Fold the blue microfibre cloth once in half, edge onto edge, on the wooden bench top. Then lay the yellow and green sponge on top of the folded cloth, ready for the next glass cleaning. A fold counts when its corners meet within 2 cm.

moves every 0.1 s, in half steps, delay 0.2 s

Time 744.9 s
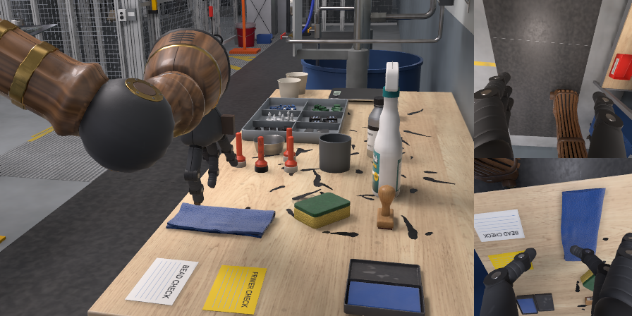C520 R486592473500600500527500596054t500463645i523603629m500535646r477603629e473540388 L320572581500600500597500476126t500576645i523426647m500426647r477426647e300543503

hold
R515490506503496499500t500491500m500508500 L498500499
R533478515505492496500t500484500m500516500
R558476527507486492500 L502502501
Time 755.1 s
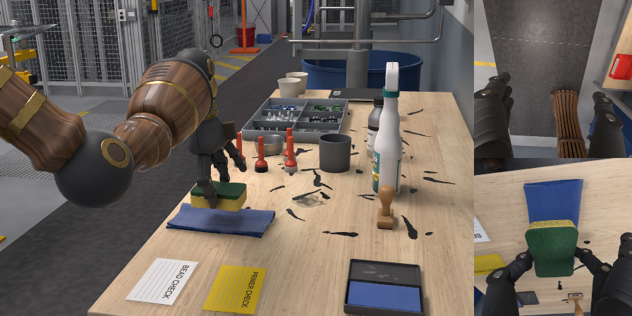C520 R490604489515599496526500596050t500466646i523600631m500533647r477600631e455562411 L320572581500600500597500476126t500576645i523426647m500426647r477426647e300542503

R501526498
R500518500
hold
R498504499
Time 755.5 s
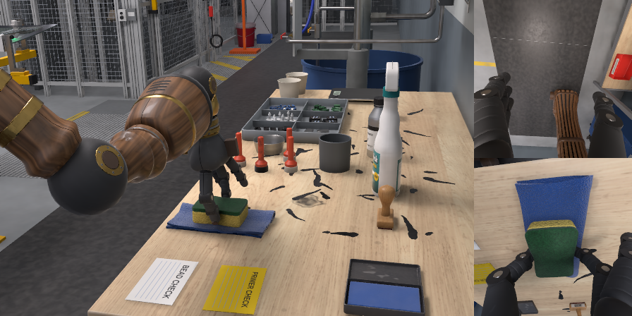C520 R491610489515599496526500596050t500466646i523600631m500533647r477600631e453563411 L320572581500600500597500476126t500576645i523426647m500426647r477426647e300543503

hold
hold
hold
R501502498 L498500499
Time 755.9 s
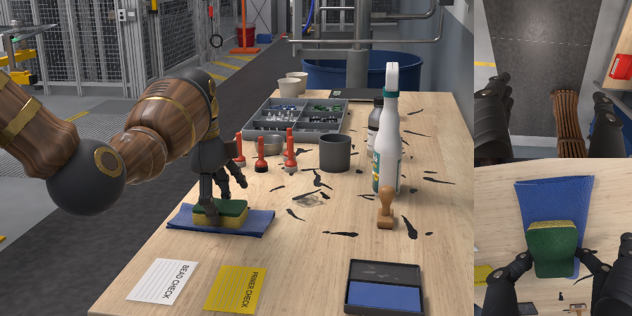C520 R491611489515599496526500596050t500466646i523600631m500533647r477600631e453563411 L320572581500600500597500476126t500576645i523426647m500426647r477426647e300543503

hold
R500502500t500502500m500496500 L500502500
R500502500t500495500i500501499m500503500r500501499 L504504502
Rt500488500i500502498m500511500r500502498
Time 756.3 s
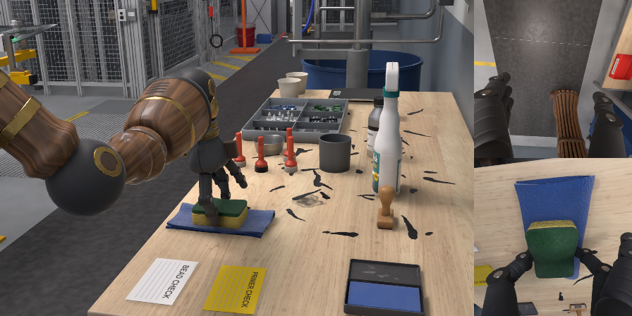C520 R490611489515599496526500596050t500466646i523600631m500533647r477600631e453563411 L320572581500600500597500476126t500576645i523426647m500426647r477426647e300542502

R501502498t500486499m500514499
Rt500487499m500513499
Rt500492499m500508499
R497502501t500497500m500503500 L496502498
